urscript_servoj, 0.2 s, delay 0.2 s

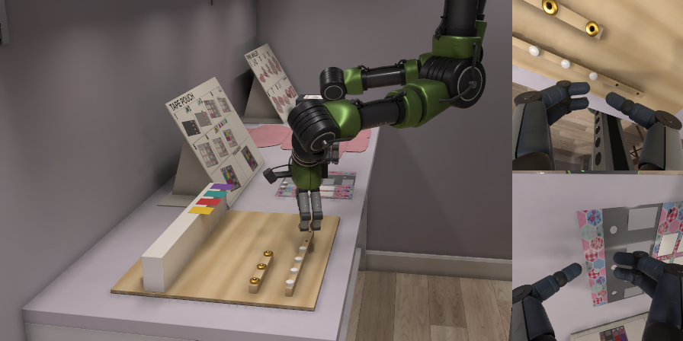R joints -17 2 80 -28 -85 -83, 456 -128 30, -5 21 -98, -22 95 21, 40, tips 0 -29 130, 12 28 130, -12 28 131. L joints 54 -3 92 38 -104 70, 328 451 74, 1 -1 -100, 51 -86 1, 20, tips 0 19 129, 12 -18 131, -12 -18 131. Torso joints 777. Base. Camera -81 1583 562, 40 -87 -29, -91 -41 -3
servoj([-0.2967, 0.0393, 1.3998, -0.4854, -1.4861, -1.4464]) # right
rq_move(174) # right
set_thumb([0.000, -0.029, 0.130]) # right
set_index([0.012, 0.028, 0.130]) # right
set_middle([-0.012, 0.028, 0.131]) # right
servoj([0.9491, -0.0499, 1.5977, 0.6617, -1.8206, 1.2297]) # left
rq_move(214) # left
set_thumb([0.000, 0.019, 0.129]) # left
set_index([0.012, -0.018, 0.131]) # left
set_middle([-0.012, -0.018, 0.131]) # left
set_torso([0.777])
set_base([0.000, 0.000, 0.0000])

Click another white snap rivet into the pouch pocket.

set_thumb([0.000, -0.030, 0.130]) # right
servoj([0.9668, -0.0222, 1.4583, 0.6386, -1.7319, 1.1545]) # left
set_middle([-0.012, -0.018, 0.130]) # left
set_base([0.000, 0.000, 0.0005])
